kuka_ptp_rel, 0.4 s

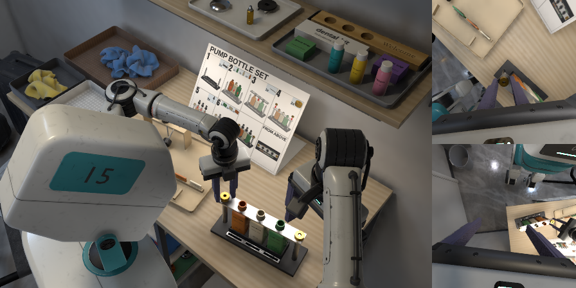R joints 141 33 -100 80 131 -115 52, 395 -194 470, 0 0 -100, 0 100 0, 128. L joints 95 43 -91 107 -86 92 138, 440 176 152, 0 0 -100, 96 -27 0, 35. Torso joints 375. Base. Camera 16 -464 1226, 35 57 -74, 84 -54 -1

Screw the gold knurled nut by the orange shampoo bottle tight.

L: PTP_REL {A1 0.03, A2 0.10, A3 0.07, A4 0.21, A5 -0.01, A6 0.01, A7 24.70}
L: GRIP(19.9)
